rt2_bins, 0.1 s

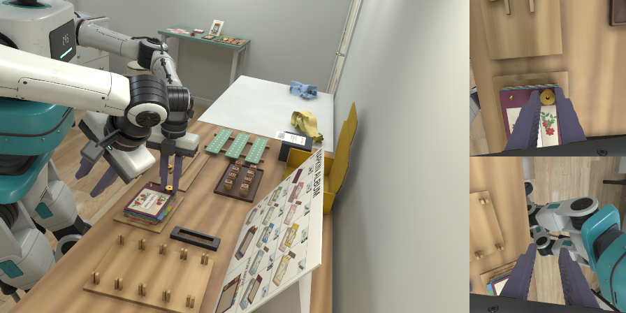R 277 -355 214, -42 38 -82, -68 47 57, 34. L 428 -115 51, 0 0 -100, 95 -30 0, 22. Base. Camera 426 -960 620, 18 86 -47, 98 -12 14

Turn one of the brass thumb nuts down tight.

0 128 128 128 128 128 128 187 128 129 128 128 128 86 231 128 128 128
